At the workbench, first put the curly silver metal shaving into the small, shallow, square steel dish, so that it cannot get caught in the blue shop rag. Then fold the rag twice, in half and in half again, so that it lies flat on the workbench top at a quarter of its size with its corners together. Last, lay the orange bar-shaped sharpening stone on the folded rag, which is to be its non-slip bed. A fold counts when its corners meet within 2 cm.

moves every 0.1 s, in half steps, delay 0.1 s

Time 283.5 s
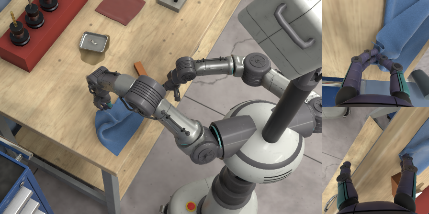C561 R521856458464593495411464474083t500450596i508549597m492549597e592814460 L473839437499600501584501446000t500505596i508499597m492498596e506762404

L532486470502546501500
Ri500494501 L530500469501548503500e517482475
L528510470501548503500e519484486
L524516469502546501500e512490488
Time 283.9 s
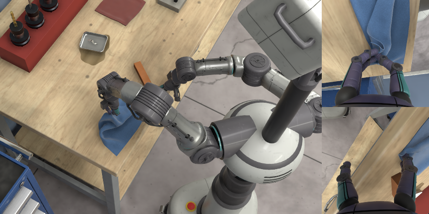C561 R521856458464593495411464474083t500450596i508549597m492549597e592814460 L480837431498600503560503420000t500505596i508499597m492498596e509757397

L519520465502546501500e508492491
Ri500495502 L514524462502546501500e506494496
L507524462504546502500e503498497
L500522463504544502500e500500496
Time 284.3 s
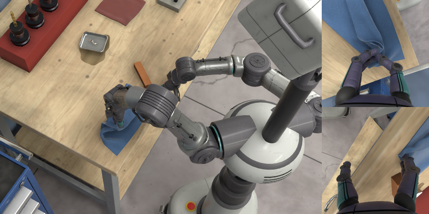C561 R521856458464593495410464474083t500450596i508549596m492549597e592814460 L484842423499600505528505404000t500505596i508499597m492498596e511756396

L495518465504542500500e495502496
Ri500495503 L494514469503534499500e493504495
L493510475502526501500e495504496
L497504488502514501500e496502498
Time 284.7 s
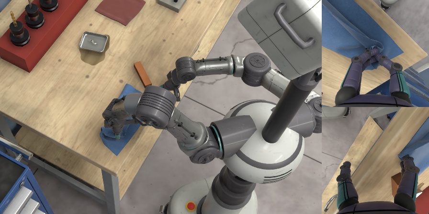C561 R521856458464593495410464474083t500450596i508549597m492549597e592814460 L483845416500600508502508400000t500505596i508499597m492498596e510757395

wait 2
Ri500494502
hold
L498502499
L496506498
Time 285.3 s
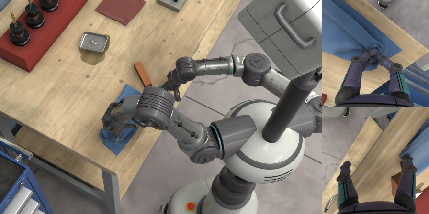C561 R521856458464593495411464474083t500450596i508550597m492549597e592814460 L483846415500600509496509400000t500505596i508499597m492498596e509757394

Ri500493502 L494512498500502500500
L493514497e491510511
L492514499
L494514500
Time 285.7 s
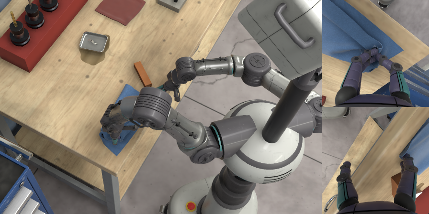C561 R521856458464593495410464474083t500450596i508550597m492549597e592814460 L482848414500600509496509400000t500505596i508499597m492498596e507759396

L496510500
hold
hold
hold
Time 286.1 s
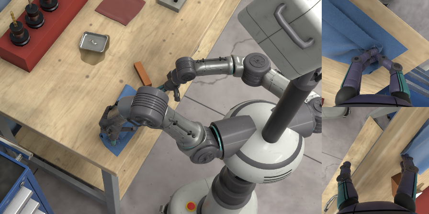C561 R521856458464593495410464474083t500450596i508549597m492549597e592814460 L481850415500600509495509401000t500505596i508499597m492498596e506760396

L504500495
L509500493500498500500
L509498493497498501500
L507498494496500500500
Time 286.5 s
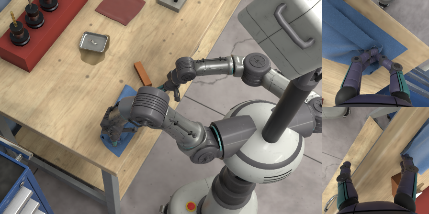C561 R521856458464593495410464474083t500450596i508549597m492549597e592814460 L482850413500600508496508400000t500505596i508499597m492498596e507759396

L505500498
Ri500495502
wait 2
Lt500487492i500510494m500510494
Lt500498497i500499498m500499498
Lt500511500i500486500m500486500
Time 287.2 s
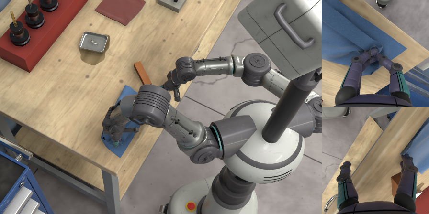C561 R521856458464593495410464474083t500450596i508549597m492549597e592814460 L483850413500600507496507400000t500505595i508498596m492497596e507759397

Lt500516501i500482501m500482501
Lt500517501i500482501m500483501
Lt500509500i500490500m500491500
Lt500503500i500496500
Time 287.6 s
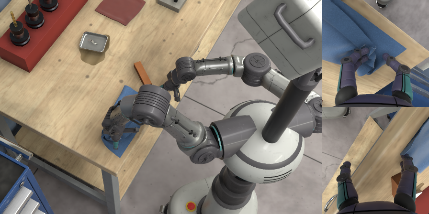C561 R521856458464593495410464474083t500450596i508549597m492549597e592814460 L483850413500600507496507400027t500520596i508482597m492481597e507759397

Ri500496502
L500500500498500499500
L500500500494500500500
Ri500496501 L500498504491500501500
L501498507491500501500
